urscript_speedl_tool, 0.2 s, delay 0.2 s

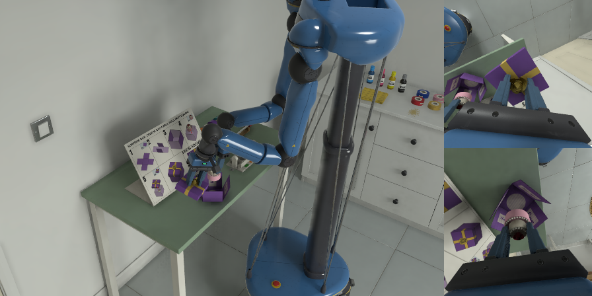R -22 1208 1575, -21 95 -22, 72 0 -69, 36. L -97 1088 1335, -31 95 -3, -88 -30 -37, 32. Base. Camera 1356, 1 57 82, 100 -1 0

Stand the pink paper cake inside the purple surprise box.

speedl(in_tool([0.012, 0.000, 0.075, 0.00, 0.00, 0.00]), a=5) # right
rq_move(164) # right
speedl(in_tool([0.000, 0.000, 0.000, 0.00, 0.00, 0.00]), a=5) # left
rq_move(183) # left
set_base([0.000, 0.000, 0.00])
